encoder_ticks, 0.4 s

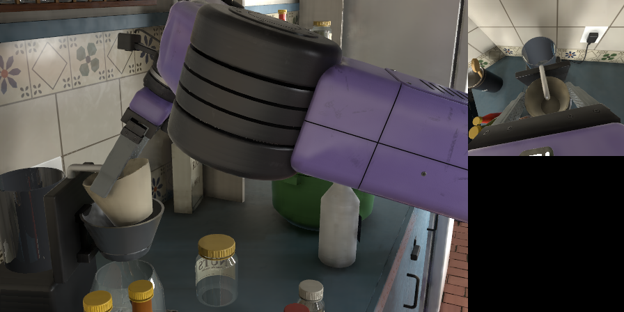R joints 13 107 85 93 -74 -89 98, 720 -516 309, 49 -24 -84, -42 -91 1, 95. Torso joints 555. Camera 786 214 561, -31 -90 -30, -95 32 -1
2199,3260,3017,3104,1206,1040,3167,95,555

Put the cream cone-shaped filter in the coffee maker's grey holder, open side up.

2184,3262,3097,3249,1389,1065,3008,85,555
